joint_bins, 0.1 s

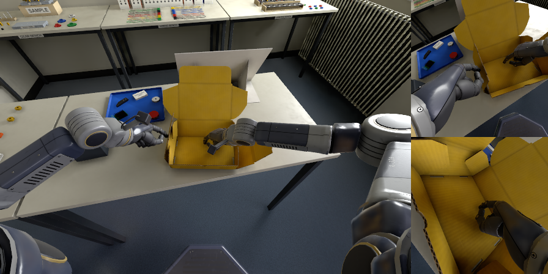R joints 31 79 -111 90 53 -41 44, 508 -44 863, -4 -2 -100, 83 56 -4, 0, tips 33 79 95, 29 110 121, 5 40 64, -10 38 59, -22 37 55. L joints 68 70 -88 119 63 -69 61, 428 153 989, -14 -39 -91, -99 -3 17, 0, tips 33 -78 94, 30 -110 121, 5 -40 64, -10 -38 58, -22 -37 54. Torso joints 608. Base. Head 0 52. Camera 106 0 1463, 62 0 -78, 0 -100 0

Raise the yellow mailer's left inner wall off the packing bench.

128 128 128 128 128 128 128 0 128 128 128 128 128 128 128 128 128 128 128 128 128 128 128 127 128 128 129 127 127 129 0 128 128 128 128 128 128 128 128 128 128 128 128 128 128 128 128 128 128 128 128 128
